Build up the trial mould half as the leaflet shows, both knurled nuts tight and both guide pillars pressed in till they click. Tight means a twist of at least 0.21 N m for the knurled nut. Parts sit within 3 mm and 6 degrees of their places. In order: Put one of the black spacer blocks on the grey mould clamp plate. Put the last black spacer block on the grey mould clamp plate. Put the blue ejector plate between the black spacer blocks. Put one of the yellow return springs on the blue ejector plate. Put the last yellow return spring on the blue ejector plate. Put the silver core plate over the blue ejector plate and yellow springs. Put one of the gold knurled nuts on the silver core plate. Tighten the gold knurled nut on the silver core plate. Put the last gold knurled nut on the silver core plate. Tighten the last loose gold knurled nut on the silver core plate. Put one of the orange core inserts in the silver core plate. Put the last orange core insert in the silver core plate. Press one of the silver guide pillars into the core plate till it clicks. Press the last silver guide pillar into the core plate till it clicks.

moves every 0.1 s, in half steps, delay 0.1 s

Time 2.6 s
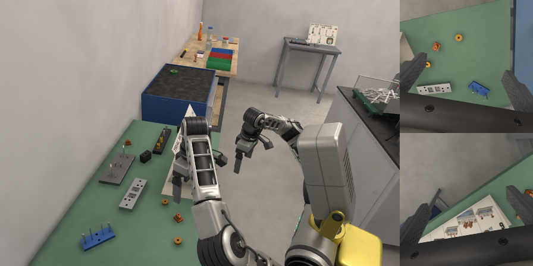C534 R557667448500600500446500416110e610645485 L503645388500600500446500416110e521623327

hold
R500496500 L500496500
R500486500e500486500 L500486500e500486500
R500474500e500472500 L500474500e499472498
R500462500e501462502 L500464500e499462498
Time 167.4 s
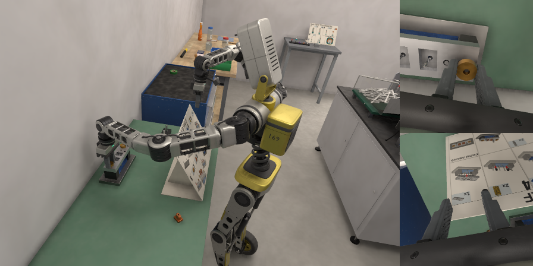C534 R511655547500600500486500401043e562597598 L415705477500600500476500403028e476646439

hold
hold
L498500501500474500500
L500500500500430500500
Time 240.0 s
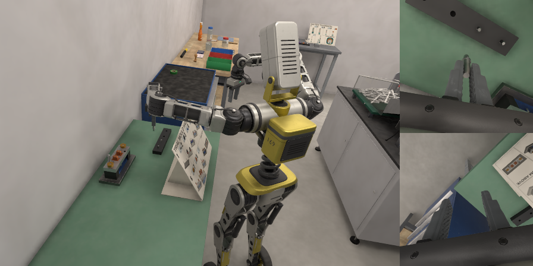C534 R558655569500600500435500424043e629597585 L452696554500600500511500401011e469628487

L450486410
L448484409
L448484409
L448488409
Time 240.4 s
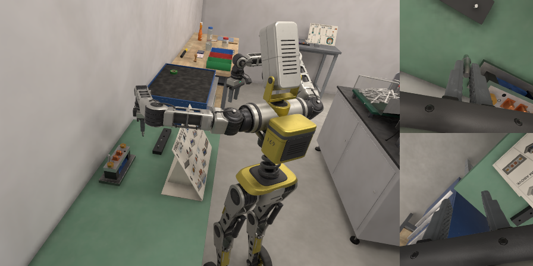C534 R558655569500600500435500424043e629597585 L440692533500600500511500401011e468629469

L449492407
L449492407
L449494412
L461510433
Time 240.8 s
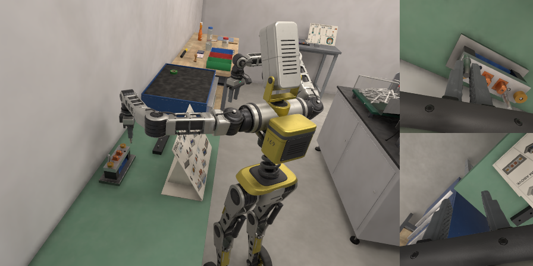C534 R558655569500600500435500424043e629597585 L429690514500600500511500401011e470632456

L475526459
L488524483
L497516496
L500510500
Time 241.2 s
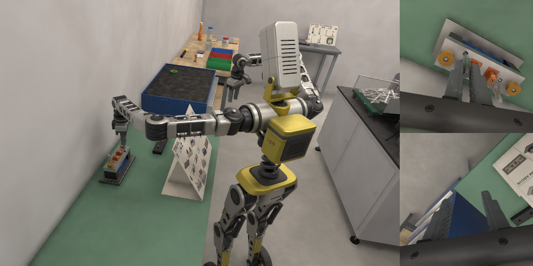C534 R558655569500600500435500424043e629597585 L424694506500600500511500401011e471633452

L500506500
hold
hold
L500500500
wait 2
L501502503
L501504503
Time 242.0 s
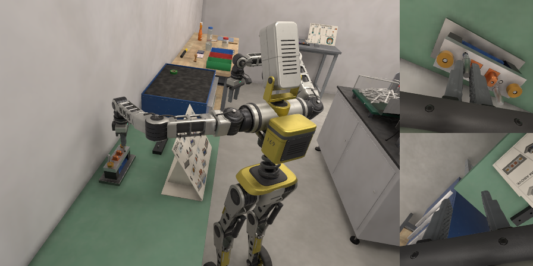C534 R558655569500600500435500424043e629597585 L424696506500600500511500401011e471633452

L501504503
hold
hold
hold
L500504500
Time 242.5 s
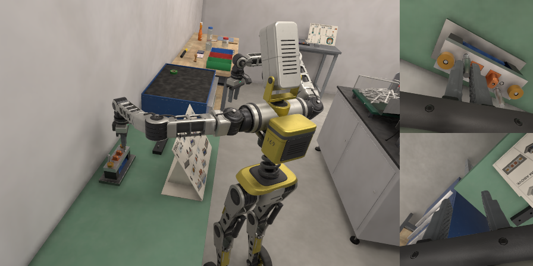C534 R558655569500600500435500424043e629597585 L424697506500600500511500401011e471633452

L500510500
L498518499
L498522499
L500520500
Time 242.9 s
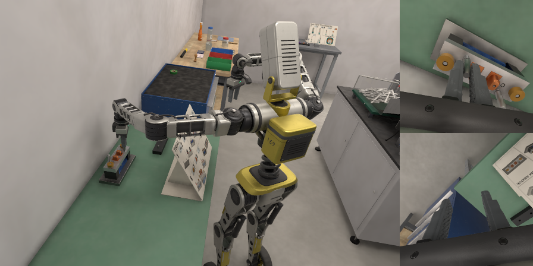C534 R558655569500600500435500424043e629597585 L424699506500600500511500401011e471633452

L500514500499500502500
L500512500
L498514499
hold
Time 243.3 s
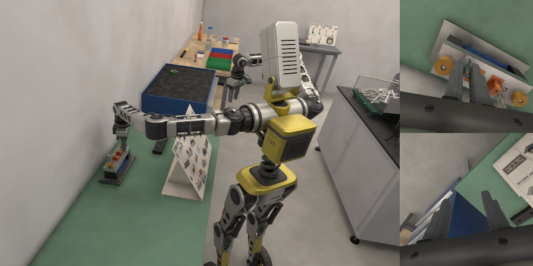C534 R558655569500600500435500424043e629597585 L424701506500600500511500401011e471634453

hold
L498508499
L498504499
L498498499
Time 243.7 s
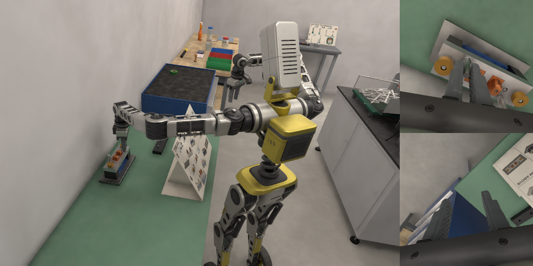C534 R559655569500600500435500424043e629597585 L424701506500600500511500401011e471634453

L500494500
hold
hold
hold
L500494500500500500514
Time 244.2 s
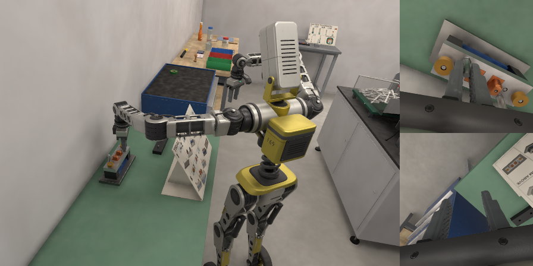C534 R558655569500600500435500424043e629597585 L424701506500600500511500401011e471634453

hold
hold
hold
L500488500
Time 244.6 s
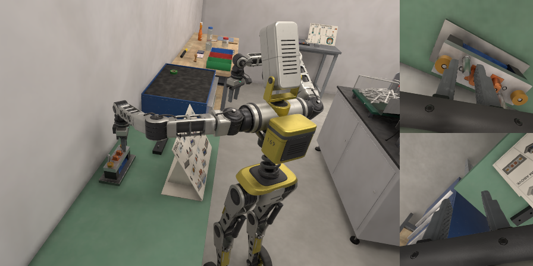C534 R558655569500600500435500424043e629597585 L424701506500600500511500401025e471634453

L500464500
L513444500500500500540
L536436495500500500540
L560438491500500500527
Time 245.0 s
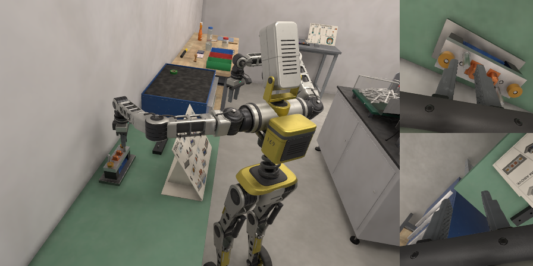C534 R558655569500600500435500424043e629597585 L425694506500600500511500401039e471633451

L581450488
Re500500500 L586462486e522524453
L583470484
L566476487
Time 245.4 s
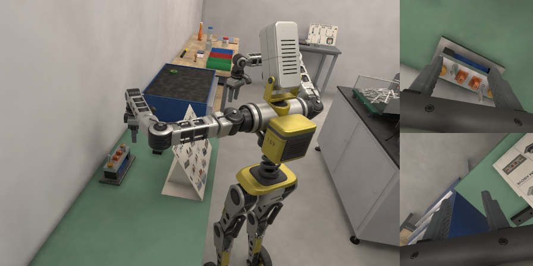C534 R558655569500600500435500424043e629597585 L441682504499600500511500401066e476636441

L545484488
L525492494
hold
hold
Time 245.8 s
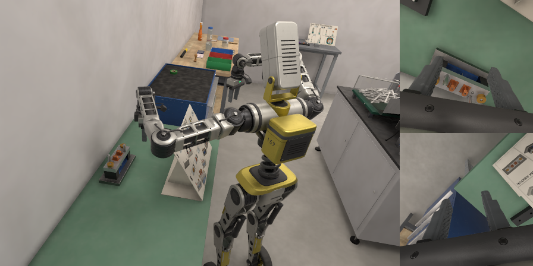C534 R558655569500600500435500424043e629597585 L451678501499600500511500401066e478639436

L500500500
hold
hold
hold
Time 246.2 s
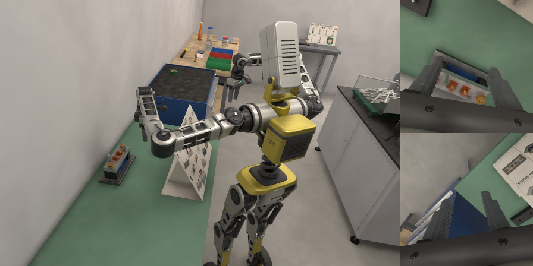C534 R558655569500600500435500424043e629597585 L451678501500600500511500401066e478639436

hold
hold
hold
hold
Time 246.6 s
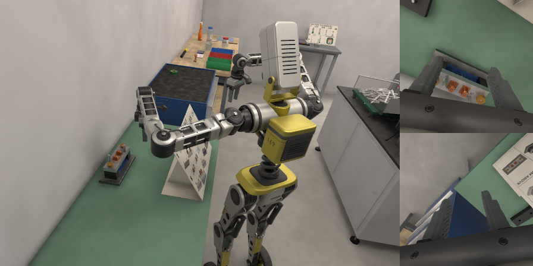C534 R558655569500600500435500424043e629597585 L451678501500600500511500401066e478639436

hold
hold
hold
hold
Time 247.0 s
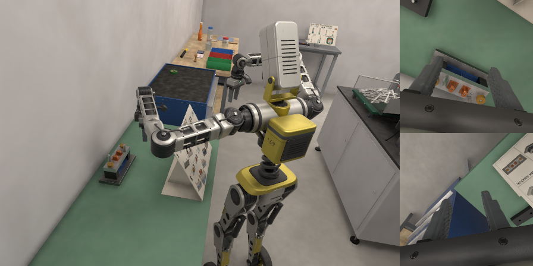C534 R558655569500600500435500424043e629597585 L451678501500600500511500401066e478639436

done
